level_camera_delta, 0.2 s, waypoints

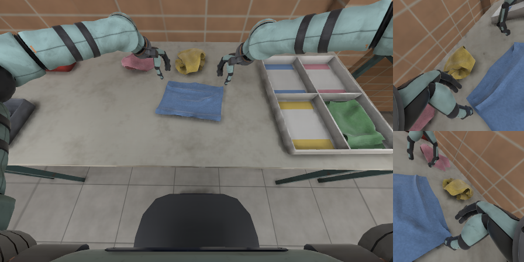R 107 376 435, -14 98 -12, -35 7 93, 43, tips 12 11 104, 18 67 105, 4 67 105. L -131 374 466, 14 98 -12, -33 -7 -94, 44, tips 12 -11 105, 17 -67 105, 3 -67 105. Base. Head 0 49. Camera 448, 0 89 46, 100 0 0

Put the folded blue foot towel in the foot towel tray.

R500500495500500500501t500499500i500499500m500500500 L500501495500500500501t500500500i500500500m500500500 B504500500
